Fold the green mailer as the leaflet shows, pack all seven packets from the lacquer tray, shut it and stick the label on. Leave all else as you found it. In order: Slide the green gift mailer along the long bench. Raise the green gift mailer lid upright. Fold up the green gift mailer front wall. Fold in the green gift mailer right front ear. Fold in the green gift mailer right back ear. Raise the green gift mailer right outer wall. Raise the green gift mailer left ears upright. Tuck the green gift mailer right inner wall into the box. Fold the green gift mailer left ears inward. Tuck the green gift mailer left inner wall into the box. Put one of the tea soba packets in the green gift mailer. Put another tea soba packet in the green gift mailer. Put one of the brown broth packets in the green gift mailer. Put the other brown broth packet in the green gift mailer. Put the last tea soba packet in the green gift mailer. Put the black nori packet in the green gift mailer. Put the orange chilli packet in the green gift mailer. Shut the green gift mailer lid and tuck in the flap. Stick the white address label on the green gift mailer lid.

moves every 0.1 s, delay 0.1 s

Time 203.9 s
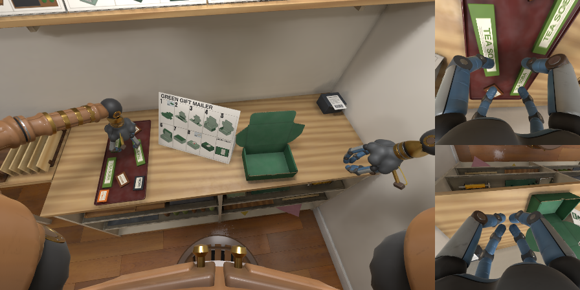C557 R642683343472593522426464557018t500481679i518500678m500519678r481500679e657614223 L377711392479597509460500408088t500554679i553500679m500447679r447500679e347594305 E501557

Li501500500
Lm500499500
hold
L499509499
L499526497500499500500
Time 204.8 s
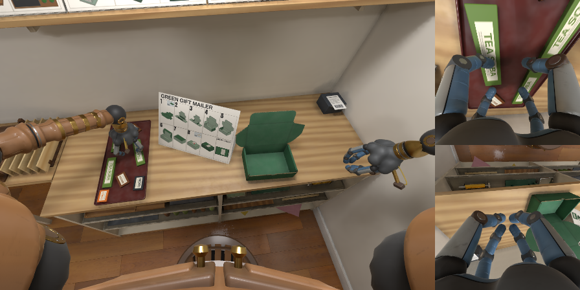C557 R642683343472593522426464557018t500481679i518500678m500519678r481500679e657614223 L377721392480598509461500408090t500555679i551500677m500445679r446500679e350601305 E501557

L491505498i504499502e501500501
L486505498i505500503e499498500
L483503498i505501503
L486499498i506501503
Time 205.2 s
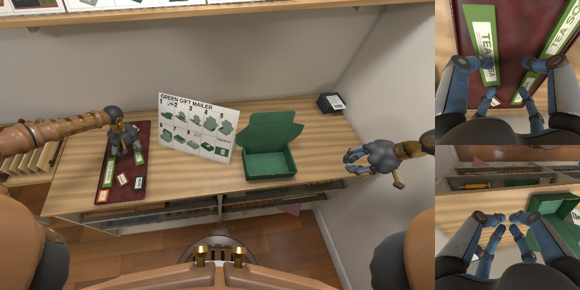C557 R642683343472593522426464557018t500481679i518500678m500519678r481500679e657614223 L374721392481598509461500408090t500555679i552498677m500445679r446500679e349600305 E501557

L493495498500500501500i506502503
L501491496500500499500
L510489494498500496500i502502501
L520491491496500491500i498500499
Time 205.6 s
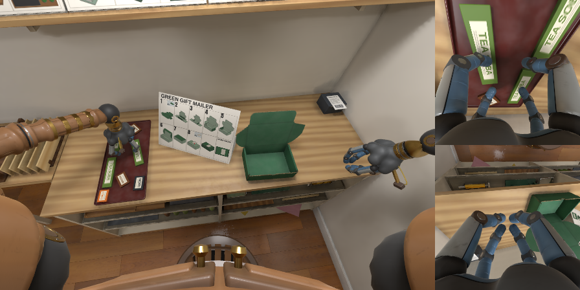C557 R642682343472593522426464557018t500481679i518500678m500519678r481500679e658614222 L374718391483598508461500408090t500555679i558500680m500445679r446500679e348598303 E501557

L525495490495500488500i497500499
L523497490496500489500e501504499
L516498493497500492500i498500499
L507499496
